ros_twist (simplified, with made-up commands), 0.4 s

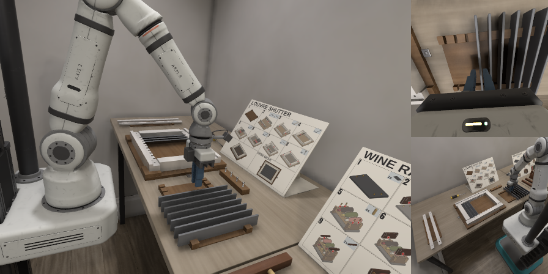R 405 -99 72, 0 1 -100, 4 -100 -1, 16. Base. Camera 126 -706 445, 41 85 -32, 91 -41 9

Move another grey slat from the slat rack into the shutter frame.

twist: {linear: {x: 0.000, y: -0.007, z: -0.072}, angular: {x: -0.02, y: 0.00, z: 0.00}}
gripper: {position: 0.016}
cmd_vel: {linear: {x: 0.000, y: 0.000}, angular: {z: 0.000}}
